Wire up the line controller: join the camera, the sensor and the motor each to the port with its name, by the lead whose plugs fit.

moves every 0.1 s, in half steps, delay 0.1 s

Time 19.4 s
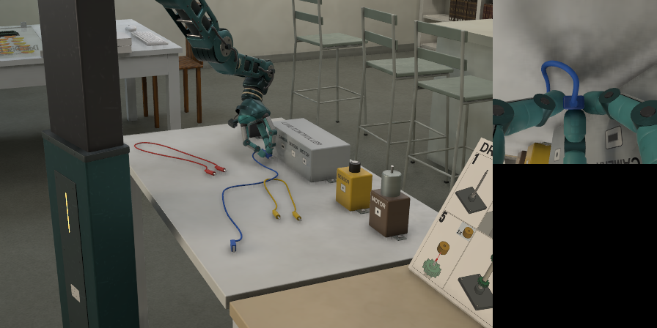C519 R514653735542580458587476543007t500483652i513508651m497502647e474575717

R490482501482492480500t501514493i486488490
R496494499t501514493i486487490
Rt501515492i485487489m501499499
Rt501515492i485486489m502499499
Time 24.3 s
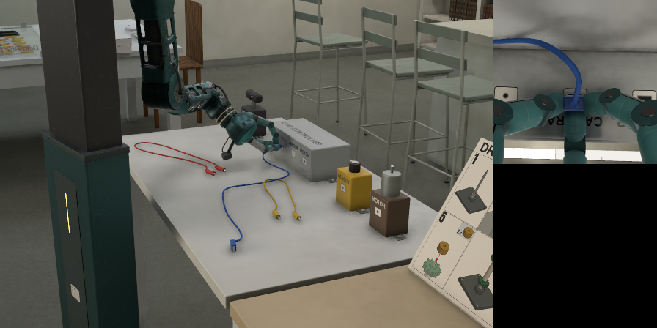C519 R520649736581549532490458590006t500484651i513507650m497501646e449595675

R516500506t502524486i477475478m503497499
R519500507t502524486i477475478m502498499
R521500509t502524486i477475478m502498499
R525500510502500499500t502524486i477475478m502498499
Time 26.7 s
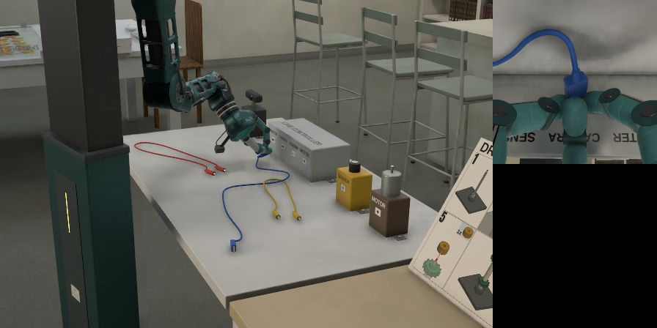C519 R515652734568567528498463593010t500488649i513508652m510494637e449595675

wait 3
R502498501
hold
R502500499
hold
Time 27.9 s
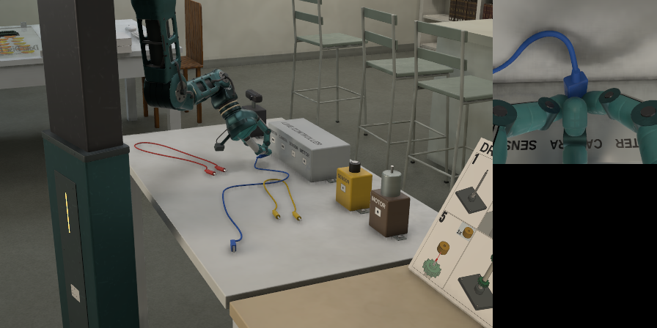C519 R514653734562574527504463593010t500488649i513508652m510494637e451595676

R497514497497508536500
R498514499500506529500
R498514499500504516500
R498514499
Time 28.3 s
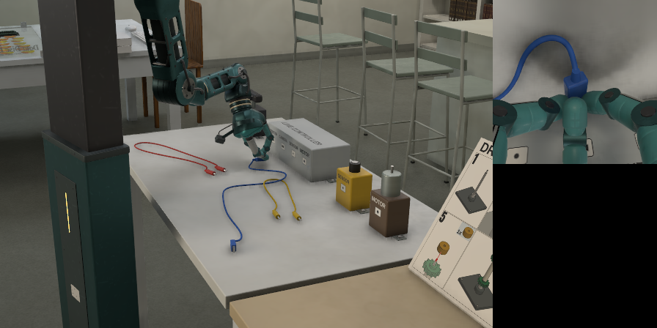C519 R513657733543587523518467593010t500488649i513508652m510494637e456594682

R499512498
Rt500517490
R500502500t500511494i479488486m493504505
Rt500498500i495497496m480512512
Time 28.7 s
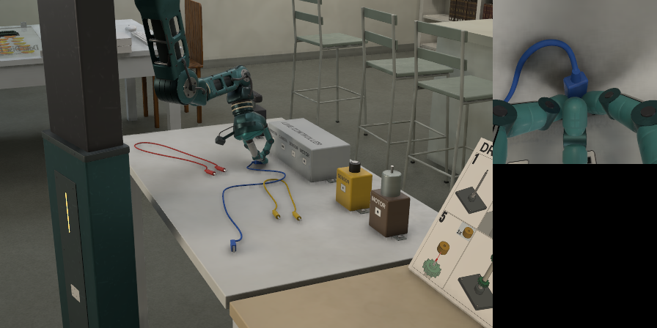C519 R513659733541588522520468593010t500488649i513508652m510494637e456594682

Rt500489503i506504500m470517515
Rt500487503i508505501
Rt500488503i510506502m482511507
Rt500495501i506503501
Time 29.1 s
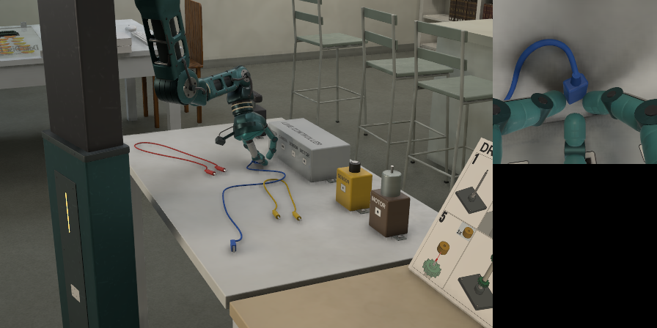C519 R513659733541589522520468593025t500477652i518511652m484509651e456594682

Ri502501501
Ri499500500
R498490499
R493478498498500499500
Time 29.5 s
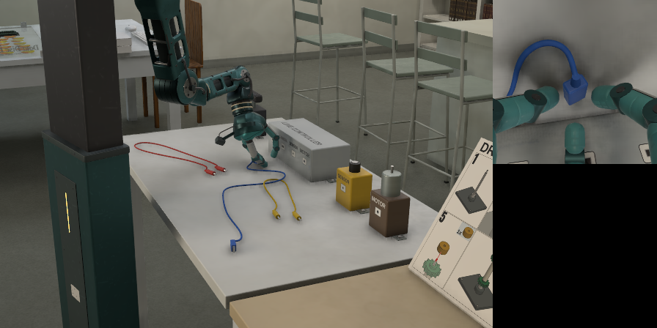C519 R513659733541588522520468593033t500475652i522513653m479512652e456594682

R475466499492500486500t500501500
R460466498487500475500t500501500
R468478498490500480500
R487490499495500491500
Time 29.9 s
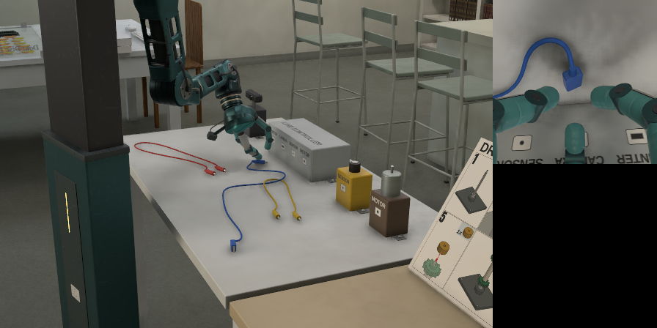C519 R507652732552584517516472595032t500476652i521512652m479512652e452595680

hold
hold
hold
hold
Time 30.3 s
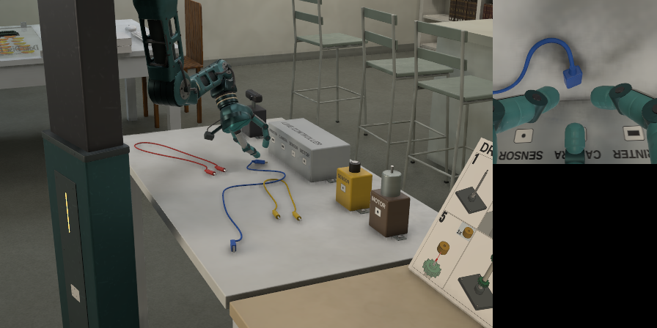C519 R507652732552584516516472595032t500476652i521512652m479512652e452595680

R502512501489500497500t500502499i497499499m502499499
R505522505479498493500t500506498i493496497m507496497
R508524506477496490500t500501499i498499499m502499499
R508522506479496491500t500504499i495497498m506497498
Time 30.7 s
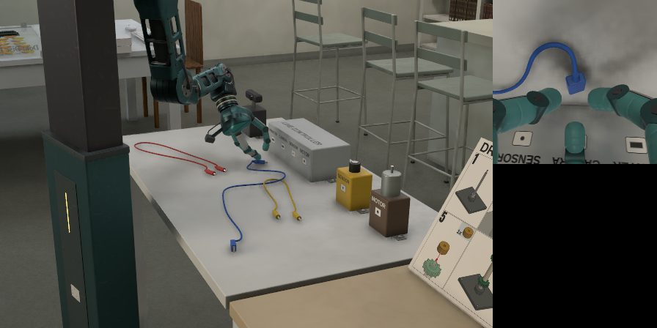C519 R508655732555583509514481597024t500479651i517510651m483510651e453594684

R505522503486498495500t500497502i503502502m497502502
R499522502t500502500i498499500m502499500
R498516499t500498501i503502502m497502502
hold
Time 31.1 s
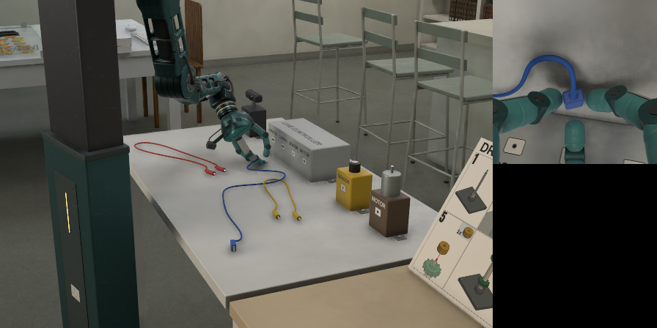C519 R508660733558582503512488599023t500479652i517510651m483510651e455592690

R500502500
Rt500502500i500500501m502499500
R500502500500500500500t500504500i498499501m504498500
Rt500504500i498499501
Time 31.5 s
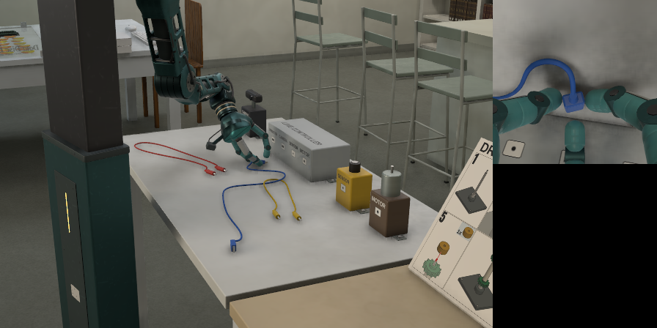C519 R508660733557582503512488599024t500479652i517510652m482510652e455592690

Rt500502500i497498501m504498500
Rt500504498i496498498m505497498
Rt500514493i484491490m516491490
R500502500t500522488i476486482m524486482
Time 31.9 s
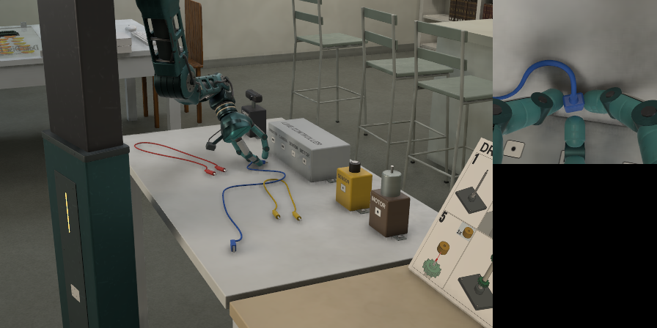C519 R508660733557582503512488599014t500481652i513508651m490506650e455592690

R500500500t500515492i484490490m513492491
Rt500517492i485491491m506496497
R499496498t500520490i482489489m508495496
R499494498t500518491i484489490m506496497
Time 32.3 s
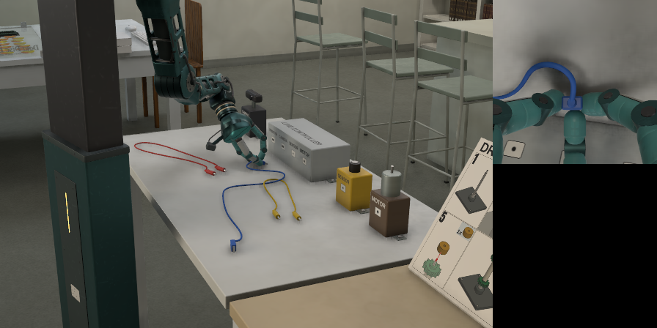C519 R508660733557582503512488599008t500482652i512507650m496502646e455592689

R502492499t500518490i484489489
R502488501501500498500i484489489m505496496
R506478500508496490500i484488489m505496496
R510470497516494481500i484488489m505496496
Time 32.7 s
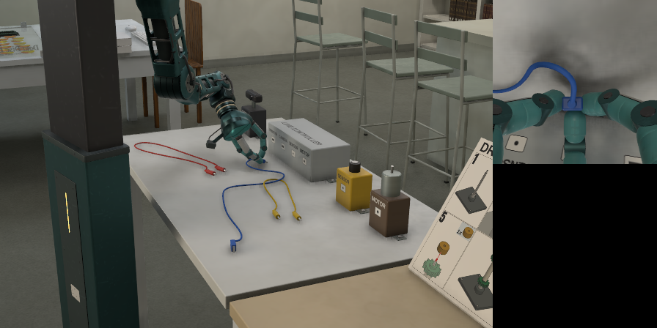C519 R509657733560580505511485598008t500482652i512507650m496502646e454593687

R515468496522492475500i484488489m505496497
R518470497526492472500t500518490i484487489m504496497
R519478501525492470500i484487489m504496497
R519486507523492471500i485487489m504496497
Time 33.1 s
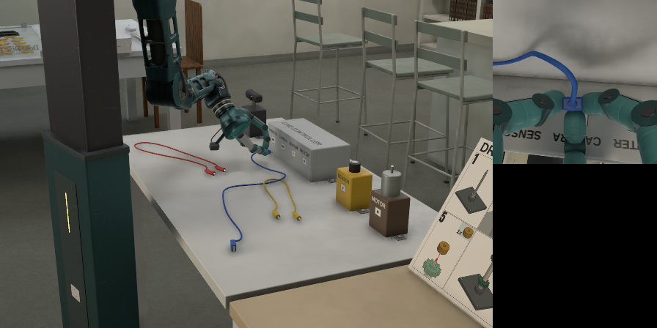C519 R513650733573565521501468595008t500482652i512507650m496502646e450595677

R519492507518492476500t500520489i483486487m505495496
R516498506516494483500t500518490i485486489m504496497
R509500504510496489500i485486488m503496497
Ri485486489m503496498
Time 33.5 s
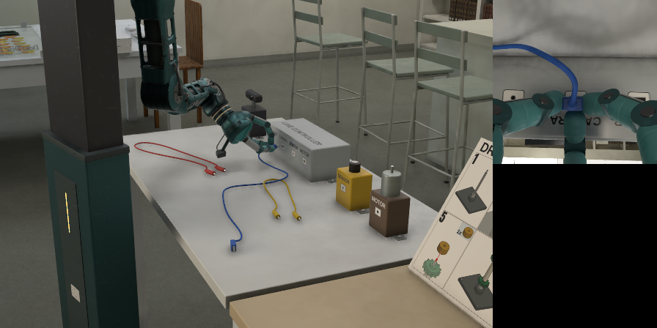C519 R516649735579552531492458590008t500482652i512507650m496502646e448596673

Ri485485489m503496498
Rt501519490i486485489m503495498
Ri486485489m502496498
R505502503t501519490i486485489m502496498
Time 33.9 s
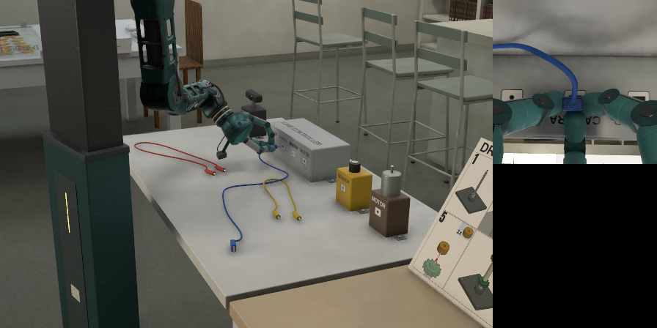C519 R516649735579552532492458590008t500482652i512507650m496502647e448596672

R508506506i486484488m502496498
R510506508t501519489i486484488m502496498
R508504506t501520489i486484488m501496498
Rt501520489i486484488m501496499
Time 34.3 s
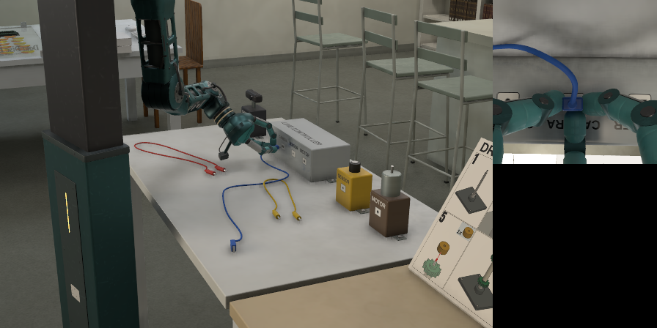C519 R518650736579552531492458590008t500482652i512507650m496502646e449595674

Rt501520489i486484488m501496499
Rt501520489i486484488m500496499
Rt501520489i486483488m500496499
Ri486483488m500496499
R502498501t501520488i486483488m500496499
R506498500t501521488i486483488m499496500
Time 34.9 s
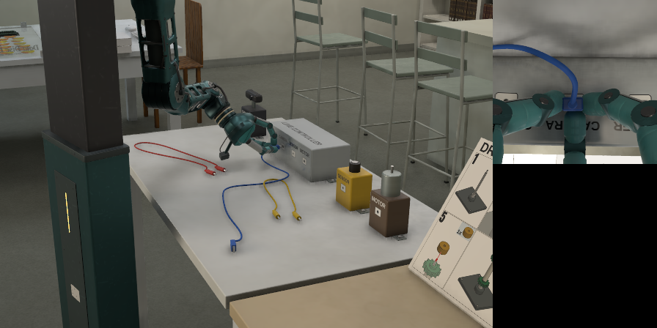C519 R518650736579552531492458590008t500482651i512507650m496502647e449595675

R509498502t501521488i486483488m499496500
R507500502t501521488i486483488m499497500
R507500504t501521488i486482488m499497500
R509500504t501521488i486482488m499497500
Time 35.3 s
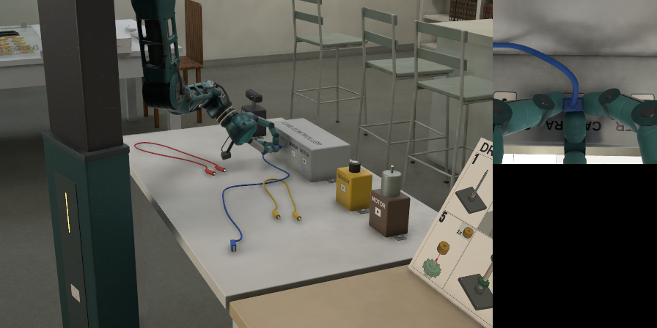C519 R519650737579552531492458590008t500483651i512507650m496502647e449595675

Rt501523486i483481485m502495498
Rt501525484i480479482m504493496
Rt501527482i477478479m507492494
Rt501526485i478478480m507492495
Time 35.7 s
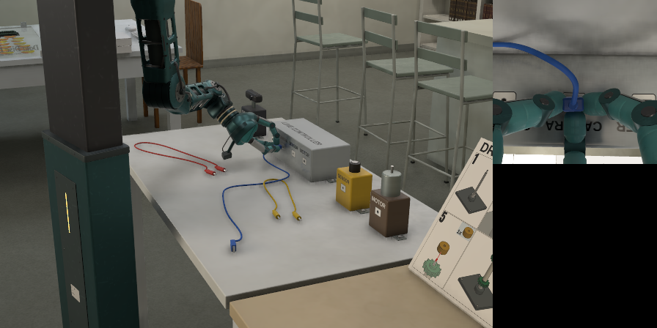C519 R520650737579552531492458590007t500483651i512507650m496502647e449595676

Rt501524485i478478480m506492495
R505500503t501524485i478478480m506493495
R507500504t501525485i478478480m506493495
Rt501525485i478478480m505493495
R510500506t501525485i478478480m505493495
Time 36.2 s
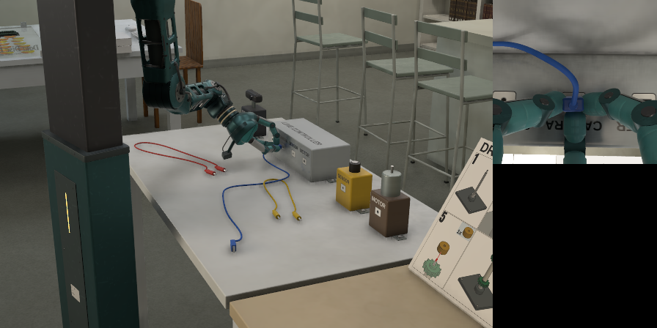C519 R520650737579552531492458590007t500483651i512507650m496502647e450595676

Rt501525485i478477480m505493496
Rt501525485i479477480m505493496
Rt501525485i479477480m504493496
Rt501525485i479477480m504493496
Rt501525485i479477481m504493497
R510502506t501525485i479477480m504494497
R510504506t501525485i479477480m503494497
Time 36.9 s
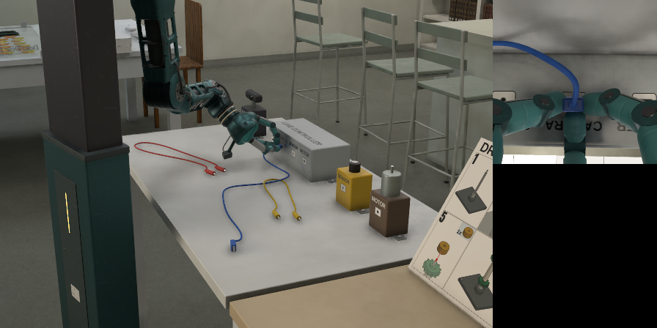C519 R520650737579552531492458591007t500483651i512507650m496502647e450595676

Rt501525485i479477480m503494497
R512504505t501525484i479477480m503494497
Rt501525484i479476480m503494497
R514502507t501525485i479476481m503494498
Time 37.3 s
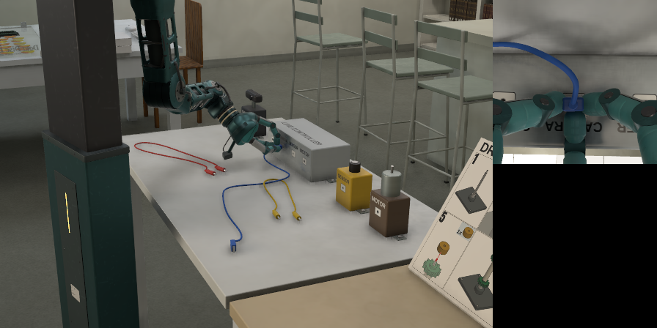C519 R520650737579552531492458590007t500483651i512507650m496502646e450595676

Rt501525484i479476480m503494498
Rt501525484i479476480m502494498
Rt501525484i479476480m502494498
Rt501525484i479476480m502494498
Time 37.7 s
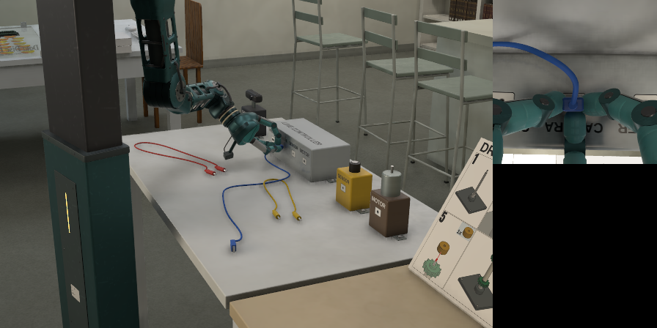C519 R521650737579552531492458590007t500483651i512507650m496502646e450595677

Rt501525484i479476480m502494498
R512502505t501525485i479476480m501494499
R517504508t501525484i479476480m501494499
R519504509t501525484i479476480m501494499
R519504509t501525484i479476480m501494499
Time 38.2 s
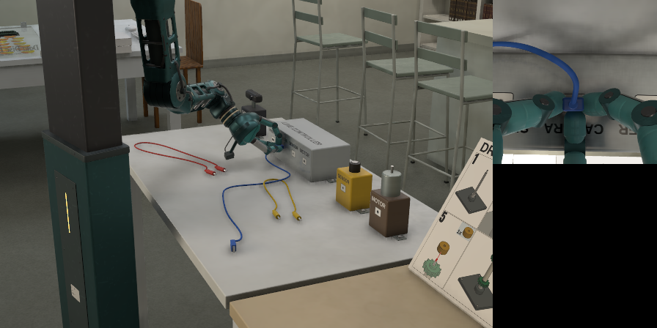C519 R522650737579552531492458591007t500483651i512507650m496503647e450595677

Rt501525485i479476481m501494499
R519504509t500522488m517490486
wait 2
R521504509
hold
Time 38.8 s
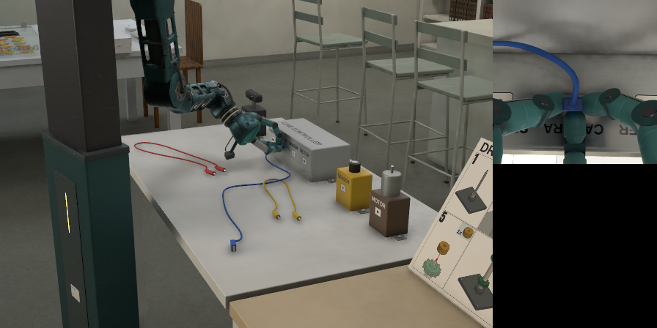C519 R522650737579552531492458591007t500483651i512507650m496502646e451595678

R514504505
R504504501
R502504499
R500504500t500521489i477487484m513492489
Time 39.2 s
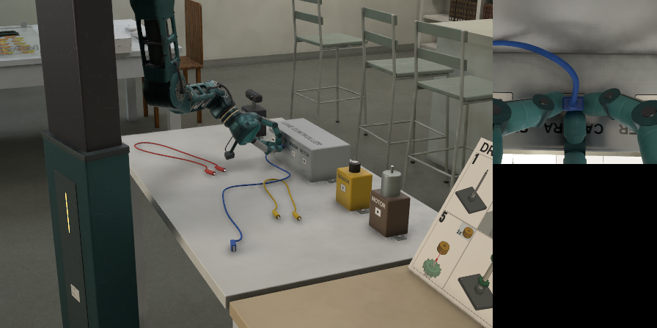C519 R522650737580552532491458590007t500483651i512507650m496502646e450595677

Rt500516493i483490490m508495495
Rt500511495i488493494m504497497
R500500500t500504498i496498498m502499499
R500498500t500501500i499499500m501500500
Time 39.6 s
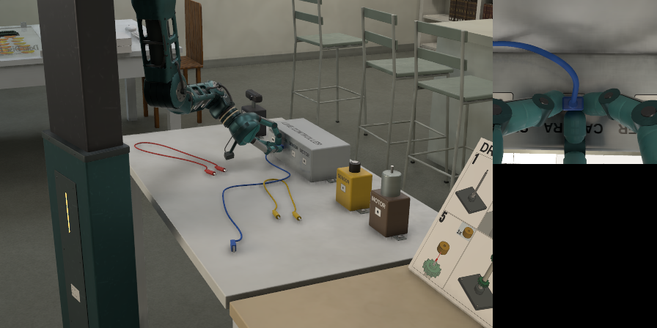C519 R521650737580552531491458590008t500482651i512507650m496502646e450595677

R495490497t500501499
R488482493i499499499m499500500
R481470491
R476458488t500500499i499499498m498501500
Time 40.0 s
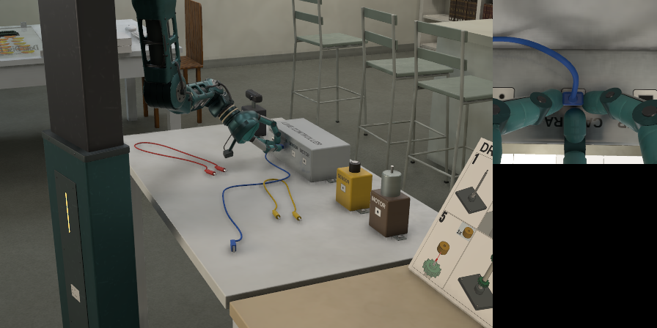C519 R520648737579552531492458590010t500481652i514508651m497502646e449595675

R468442488i501501500m495503502
R464438489t500498501i504502501m490506504
R478458496i504503502m489506505
R493484498t500499501i504502502m491505504
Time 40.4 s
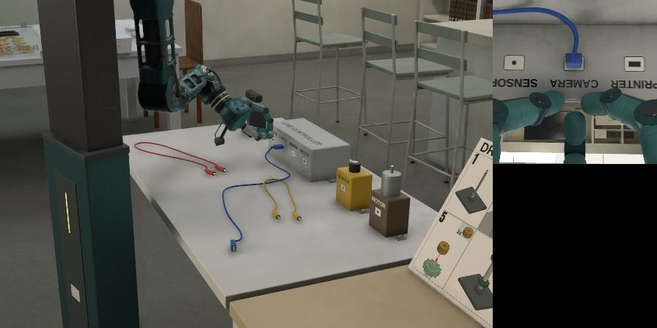C519 R513636734579552532492458590015t500480651i515508650m490506648e447596669

Rt500499501m494504503
Ri502501501
Rt500499501m497502502
Rt500490503i509505503m491505503
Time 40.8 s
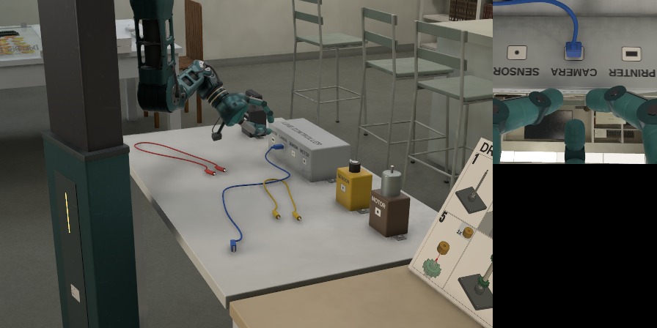C519 R513635734579552531492458590024t500479652i518510652m483510652e447596669

Rt500471506i526515506m474515506
Rt500451503i542524503m457525503
Rt500448498i545526498m455526498
Rt500466495i533519495m467519495
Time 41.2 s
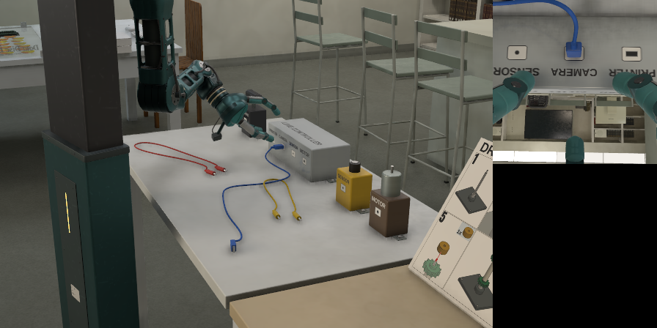C519 R513635734579552531492458590096t500442658i548528658m452528658e447596669

Rt500482495i518510495m482510495
Rt500493497
hold
hold
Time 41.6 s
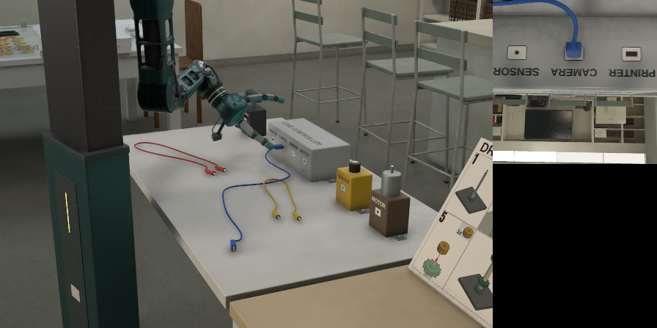C519 R513635734579552531492458590148t500415652i572542653m427542653e447596669

R502504470503504512500t500507500i498499500m502499500
R506508436504510522500t500514500i493496500m507496500
R511508404506514531500i490494500m510494500
R511508387508518537500t500509500i491495500m509495500
